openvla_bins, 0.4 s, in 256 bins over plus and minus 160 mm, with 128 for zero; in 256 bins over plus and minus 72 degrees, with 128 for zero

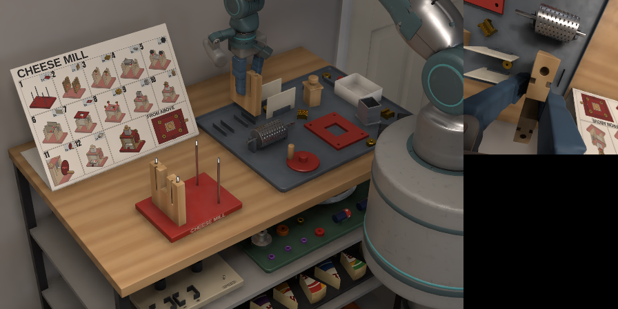R 28 -172 2014, -1 81 59, -81 34 -48, 19. Base. Camera 1165, 1 -81 -59

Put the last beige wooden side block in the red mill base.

124 118 84 128 127 128 28 128 128 128
